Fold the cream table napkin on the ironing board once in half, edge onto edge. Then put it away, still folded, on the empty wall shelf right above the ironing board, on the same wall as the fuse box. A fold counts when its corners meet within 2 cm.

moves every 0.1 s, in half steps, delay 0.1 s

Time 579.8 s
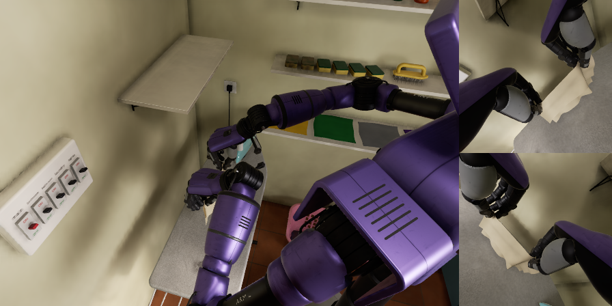C543 R497751499501599510400500509000t526569718i538591721m507590719r478588713l451592692e649658513 L480750447485599504584515448000t527426715i537402719m507407718r478408712l452404691e489726314

R459504508517498503500 L463506508508504519500
R459504508517500505500 L463504508508504521500
R458506506517500505500 L465506507508502521500
R460504506517500505500e455520450 L465506507508502519500
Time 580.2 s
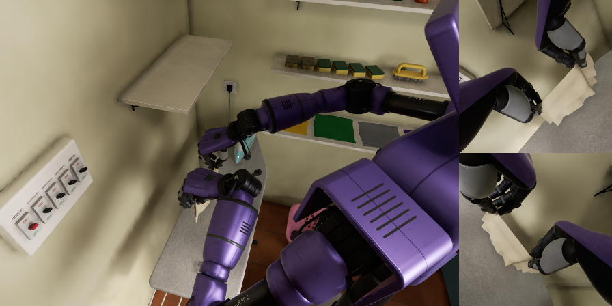C543 R487752502502598521400500509000t526569718i538591721m507590719r478588713l451592692e639656504 L471752450471595509579529447000t527426715i537402719m507407718r478408712l452404691e487724309

R464502505515500505500 L469506506506504517500e490494502
R470504504515498505500 L473506506505502513500
R476502505513498505500 L476502505506502511500
R484502501509500504500 L484502501504502509500
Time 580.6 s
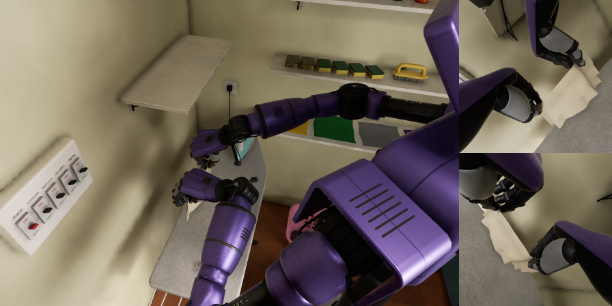C543 R479753504502595531400499508000t526569718i538591721m507590719r478588713l451592692e630657496 L463753453459590513574541447000t527426715i537402719m507407718r478408712l452404691e486722306

R490500500507500505500 L488500500504502507500
hold
hold
hold
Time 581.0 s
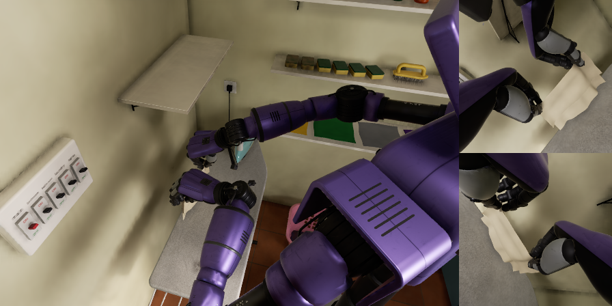C543 R475754505500593536400497508000t526569718i538591721m507590719r478588713l451592692e628657492 L460754454455588515572546447000t527426715i537402719m507407718r478408712l452404691e486721304

hold
hold
hold
hold
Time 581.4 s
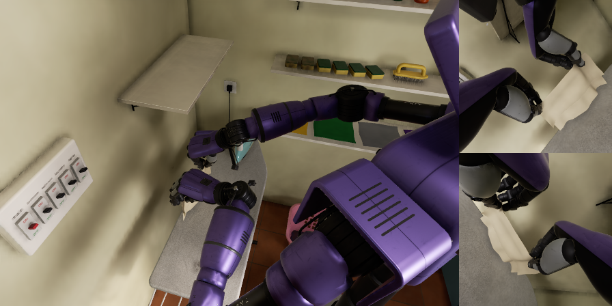C543 R475754505499593536400496508000t526569718i538591721m507590719r478588713l451592692e628657493 L460754454455588515572546447000t527426715i537402719m507407718r478408712l452404691e486721304

hold
hold
hold
hold
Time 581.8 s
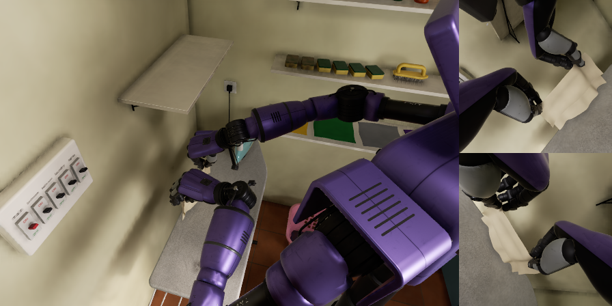C543 R475754505500593536400496508000t526569718i538591721m507590719r478588713l451592692e628657493 L460754454455588515572546447000t527426715i537402719m507407718r478408712l452404691e486721304

hold
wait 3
R507502496 L505502495
R511506496 L509508494
R517512494e500528492 L513514493500500502500
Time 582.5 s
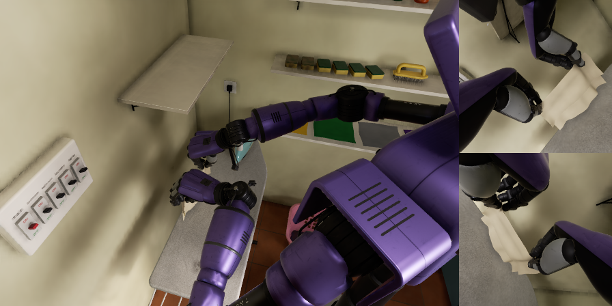C543 R476754505500593536400496508000t526569718i538591721m507590719r478588713l451592692e628657493 L460754454455588515572546447000t527426715i537402719m507407718r478408712l452404691e486722304

R521516492e507540493 L517516492
R525524491e511548494 L523520491500500502500
R527526492500500502500 L525524491500500502500
R533532489 L529530490500500502500e518518517
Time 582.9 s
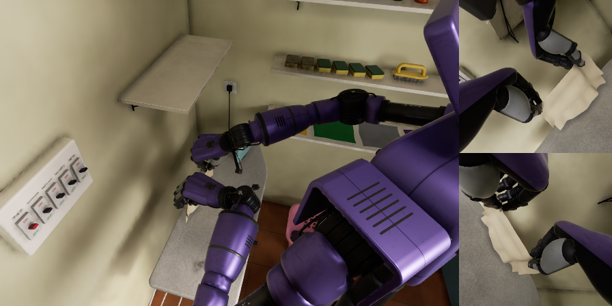C543 R480759504499593536400495508000t526569718i538591721m507590719r478588713l451592692e632663496 L464758453454587516571547447000t527426715i537402719m507407718r478408712l452404691e488724303

R534530489 L531530490
R534532487502498500500 L532532487500500502500
R532534487 L532534485
R533534489500500498500 L530534488498500502500
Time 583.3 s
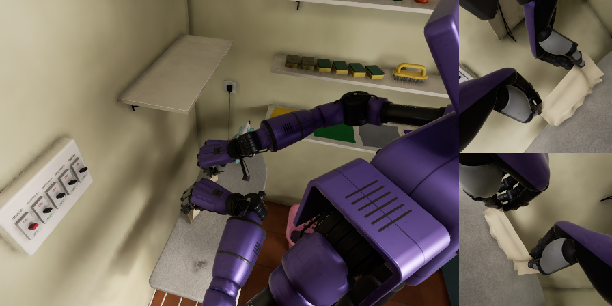C543 R486766502496593537401493508000t526569718i538591721m507590719r478588713l451592692e638668500 L471765451453586517570549448000t527426715i537402719m507407718r478408712l452404691e493727301

R533534489500500498500e514532497 L531532490e518518519
R534534489 L531532490500500502500
R534534487500500500500e519546494 L532532487500500502500
R534532487e525558491 L532532485500500502500
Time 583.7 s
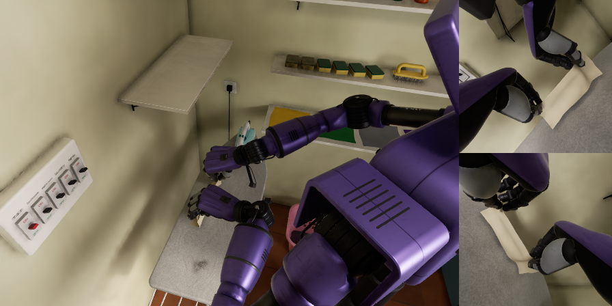C543 R493772500495593537401492508000t526569718i538591721m507590719r478588713l451592692e644674502 L477773449451585517569550448000t527426715i537402719m507407718r478408712l452404691e497730300

R534536487 L532532487
R533534489502500500500 L533532489500500500500
R533534489 L530534488500500502500
R533534489 L530532486e516516517
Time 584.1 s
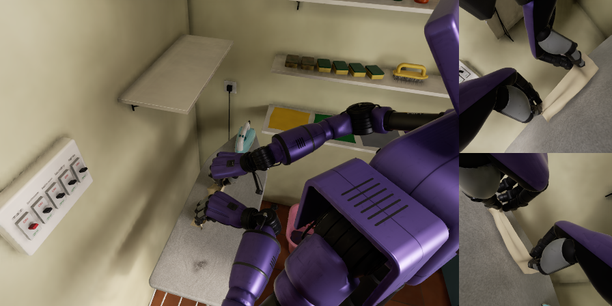C543 R500780497494592538401490508000t526569718i538591721m507590719r478588713l451592692e651683503 L484780447449584517568552449000t527426715i537402719m507407718r478408712l452404691e503733298

R533532489500500500500 L532530487
R533532489 L531532490498500500500
R533532489e517530492 L531532490498500502500
R531532490502500500500 L531530490
